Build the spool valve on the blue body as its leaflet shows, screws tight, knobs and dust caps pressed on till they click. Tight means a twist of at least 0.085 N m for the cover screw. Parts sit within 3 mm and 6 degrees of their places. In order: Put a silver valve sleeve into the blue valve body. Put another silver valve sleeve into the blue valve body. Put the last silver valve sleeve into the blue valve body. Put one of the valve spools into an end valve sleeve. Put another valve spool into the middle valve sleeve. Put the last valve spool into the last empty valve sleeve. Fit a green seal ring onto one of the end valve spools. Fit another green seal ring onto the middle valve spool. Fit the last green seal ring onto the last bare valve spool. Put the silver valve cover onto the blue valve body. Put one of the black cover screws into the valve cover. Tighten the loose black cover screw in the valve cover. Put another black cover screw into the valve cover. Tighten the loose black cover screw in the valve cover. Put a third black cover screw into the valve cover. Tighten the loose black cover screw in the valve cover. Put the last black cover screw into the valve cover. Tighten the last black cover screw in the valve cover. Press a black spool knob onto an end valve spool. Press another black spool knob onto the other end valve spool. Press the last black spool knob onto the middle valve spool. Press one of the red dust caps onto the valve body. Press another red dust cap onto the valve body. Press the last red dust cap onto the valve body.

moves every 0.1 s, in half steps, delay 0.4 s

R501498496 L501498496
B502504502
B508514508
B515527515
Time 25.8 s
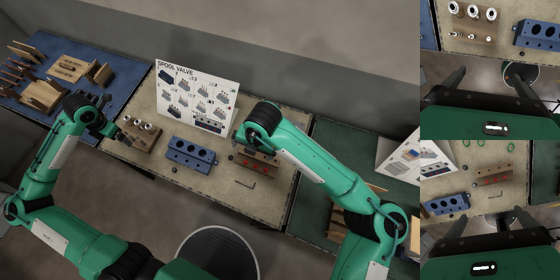C566 R524659304500600500590500456110e592636249 L397670325500600500590500455110e343654260

L494504506 B522538521
B526547525
B528551527
B527549526
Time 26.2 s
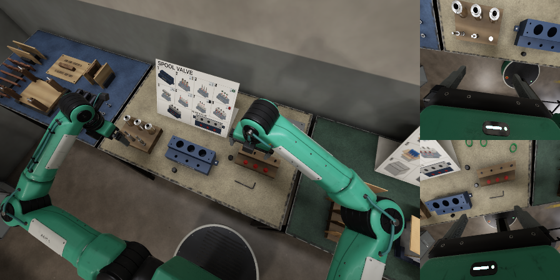C566 R518658309500600500591500458110e586636257 L391669327500600500591500458110e338654262

B524544524
B519536520
B513524513
B506510506
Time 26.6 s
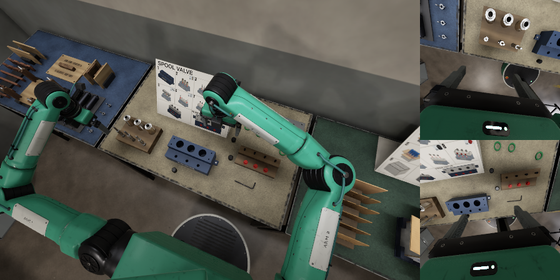C566 R493659332500600500594499465110e566636283 L364670341500600499594499465110e318655270

hold
hold
hold
hold
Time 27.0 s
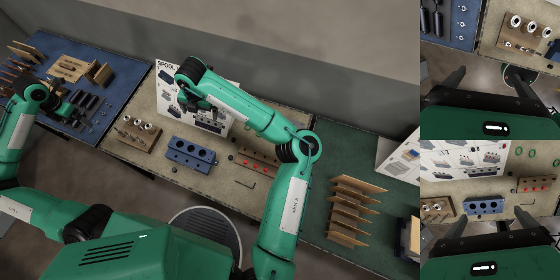C566 R479659342501600500595499469110e555636297 L350670346501600500595499468110e307654274

hold
hold
hold
hold
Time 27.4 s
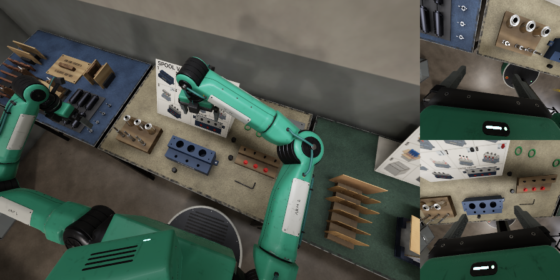C566 R480659342500600500595500468110e555636297 L351670345500600500595500468110e307654273

L501498498
hold
L501500498
L501500496500498500500
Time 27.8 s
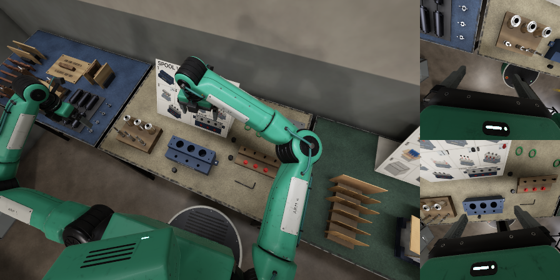C566 R480659342500600500595500468110e555636297 L352670345500600500595500468110e307654273

R501498496 L501502496
L503502497499498497500
L503504497
L503504497501498498500e502508501
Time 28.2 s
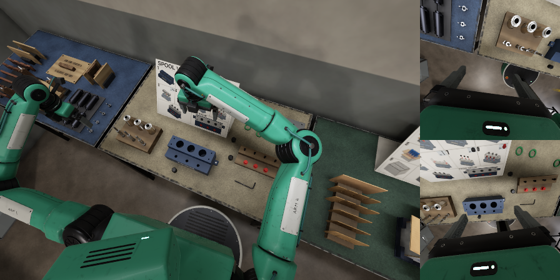C566 R480659342500600500595500469110e555636297 L351670345500600500595500469110e307655273

L503504497501498498500e503512503
L503506497499498497500e503512503
L505508498499498496500e503510503
L505508498499498496500e500508500
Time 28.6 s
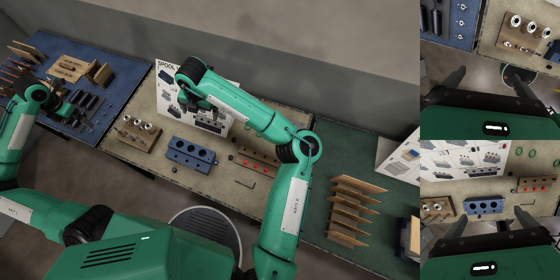C566 R480659342500600500595500468110e555636297 L352671345502600499595498470110e307655273

L507508498499498497500e501506503
L509510499499496497500e502506505
L510508502499496496500e502510505
L513512500498498495500e504514508
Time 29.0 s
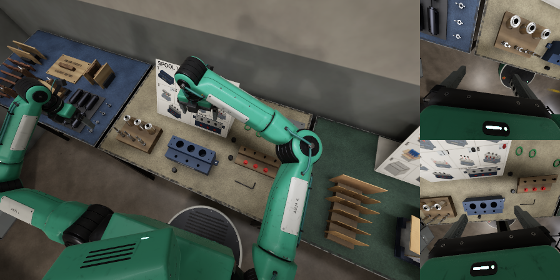C566 R480659342500600500595500468110e555636297 L352673345504600499596495472110e307658273

L515510501498500495500e505514510
L516510502499498496500e504510508
L518512502499498496500e504512508
L520512503498500495500e506514513
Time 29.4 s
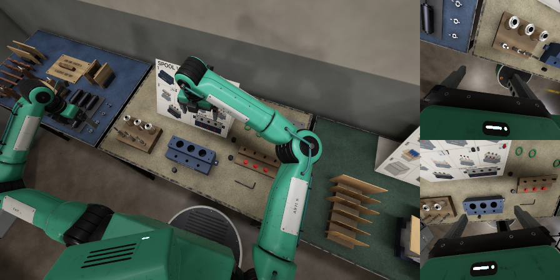C566 R480659342500600500595500468110e555636297 L354676346507600497596492474110e308661274

L522510504498500495500e507512515
L524510504499500496500e506512513
L528510506499500496500e508508518
L530508506499502496500e510510520
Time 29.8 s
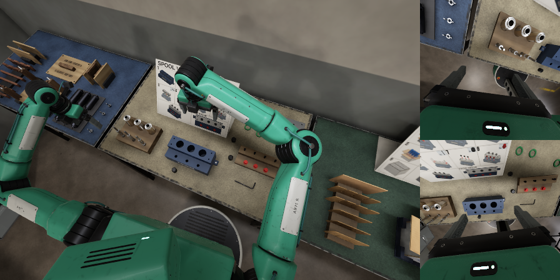C566 R480659342500600500595500468110e555636297 L358679347511599496596489475110e309664277

L531506507499502496500e510510520
L531506507499502496500e513510524
L534506506499502496500e513506524
L536504507499502497500e512504526
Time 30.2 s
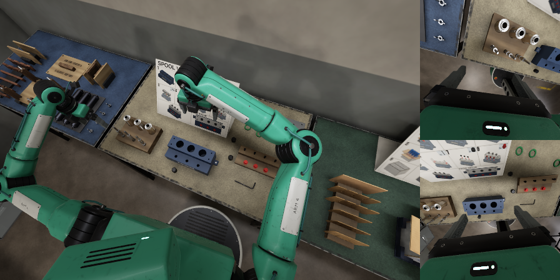C566 R480659342500600500595500468110e555636297 L363681349514599495595485474110e311667280

L536500507499504497500e513502528
L535498509501504498500e515502529
L538498507e514500526
L538496507500504500500e516498531
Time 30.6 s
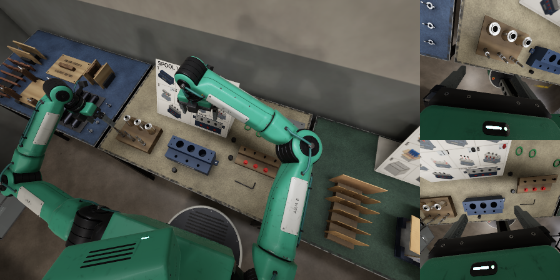C566 R480659342500600500595500468110e555636297 L370683351516598494595483473110e313668285

L538494507500504500500e519498535
L536492507502504501500e517496530
L534490506501504503500e514492526
L532490505501504503500e517488530
